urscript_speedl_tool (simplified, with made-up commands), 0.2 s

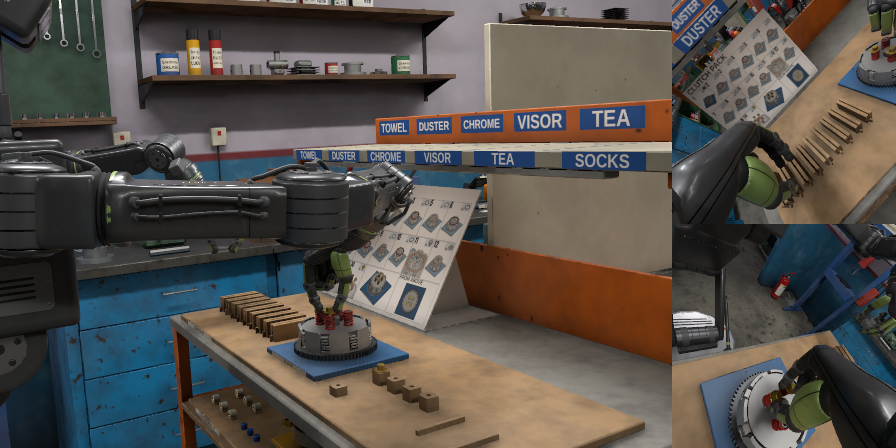R -27 288 1121, -1 100 0, -92 -1 40, 8, tips 15 31 124, 15 64 126, 6 43 74, -10 40 66, -22 39 60. L -242 227 1398, -1 100 -2, -97 -2 -26, 21, tips 15 -29 125, 24 -65 126, 6 -64 125, -10 -41 66, -21 -39 59. Base. Camera 398, -1 14 99, 100 5 0

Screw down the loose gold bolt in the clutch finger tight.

right: speedl(in_tool([-0.002, 0.003, -0.003, -0.01, 0.01, -0.11]), a=5)
right: rq_move(235)
right: set_thumb([0.000, 0.000, 0.000])
right: set_index([0.000, 0.000, 0.000])
right: set_middle([0.000, 0.000, 0.000])
right: set_ring([0.000, 0.000, 0.000])
right: set_little([0.000, 0.000, 0.000])
left: speedl(in_tool([-0.002, 0.001, 0.000, 0.00, 0.00, 0.00]), a=5)
left: rq_move(199)
left: set_thumb([0.000, 0.000, 0.000])
left: set_index([0.000, 0.000, 0.000])
left: set_middle([0.000, 0.000, 0.000])
left: set_ring([0.000, 0.000, 0.000])
left: set_little([0.000, 0.000, 0.000])
set_base([0.000, 0.000, 0.00])
